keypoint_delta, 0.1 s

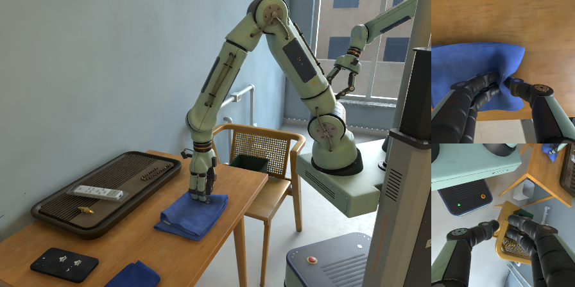R 521 391 1387, -43 86 -27, -90 -39 19, 16, tips 0 -19 176, 15 19 178, -15 19 178. L -57 602 919, 0 100 0, 45 0 89, 6, tips 0 13 177, 15 -16 178, -15 -16 178. Camera 1384, -1 41 91, 100 4 0

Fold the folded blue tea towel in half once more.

R500500500496498501504502499t500500500i500500500m500500500 L499470498497500495503500506t500489495i500510497m500510497
